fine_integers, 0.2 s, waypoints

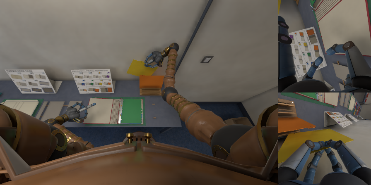R 809 -72 335, 1 76 -65, 68 47 56, 1, tips 0 -10 178, 10 0 178, -1 10 178, -10 0 178. L 406 508 166, 65 -30 -70, -74 -44 -51, 24, tips 0 22 162, 143 0 160, 0 -22 163, -146 0 158. Base. Head 0 60. Camera 103 1 1011, 49 0 -87, 0 -100 0
80937,-7183,33491,-9609,-24259,-11312,52,0,-984,17771,977,-8,17790,-58,1028,17757,-1034,39,17787,40639,50784,16597,-22763,15835,-11483,2367,0,2170,16249,14334,7,16000,-14,-2157,16295,-14592,20,15754,0,0,0,-10,10513

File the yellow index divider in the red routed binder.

80825,-3195,35301,-8826,-22427,-13529,0,0,1515,15930,-2740,25,14677,1,-2595,14743,2698,-14,14754,40631,50780,16597,-22765,15838,-11486,2398,0,2166,16254,14660,7,15681,-14,-2109,16234,-14582,20,15763,-3,-5,-2,-8,10513
